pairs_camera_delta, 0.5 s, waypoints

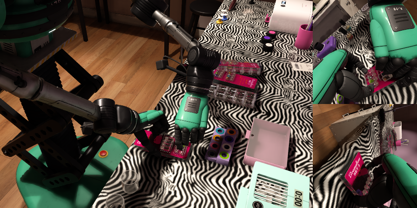R 14 108 790, 55 73 40, 31 -63 72, 39, tips 15 10 124, 15 82 125, 6 45 63, -10 42 56, -22 42 51. L 70 97 756, 1 75 66, 31 -63 72, 17, tips 15 -24 124, 16 -67 125, 6 -44 68, -10 -41 60, -22 -40 55. Camera 614, 0 -75 -66

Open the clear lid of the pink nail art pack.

R: position x=+1 y=+1 z=+1 rotation rx=+0.2 ry=-0.3 rz=+0.1 grip=-15 thumb thumb_x=+2 thumb_y=+33 thumb_z=-6 index index_x=+3 index_y=-32 index_z=-7 middle middle_x=+0 middle_y=+0 middle_z=+0 ring ring_x=+0 ring_y=-1 ring_z=+1 little little_x=+0 little_y=+0 little_z=+0 | L: position x=+0 y=-1 z=-3 rotation rx=-0.1 ry=+0.2 rz=-0.1 grip=-15 thumb thumb_x=+0 thumb_y=-4 thumb_z=-1 index index_x=+0 index_y=+1 index_z=+0 middle middle_x=+0 middle_y=+0 middle_z=-1 ring ring_x=+0 ring_y=+0 ring_z=-1 little little_x=+0 little_y=+0 little_z=-1
